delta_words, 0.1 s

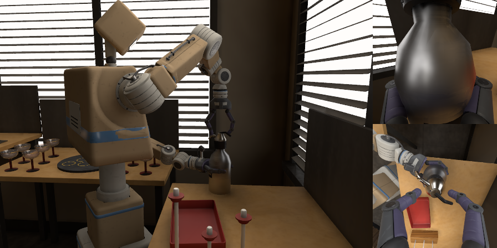R 143 240 1182, 1 100 0, 100 -1 -4, 56, tips 0 -37 145, 0 36 146. L 174 397 1165, 86 -1 -51, -51 0 -86, 61, tips 0 44 145, 0 -34 144. Base. Camera 1286, 0 17 99, 100 1 0

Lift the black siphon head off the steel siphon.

R up 29 cw 11 open 2t500500501i500501500 L right 0 tipaway 0 close 15t500459488i500549482 B500500500
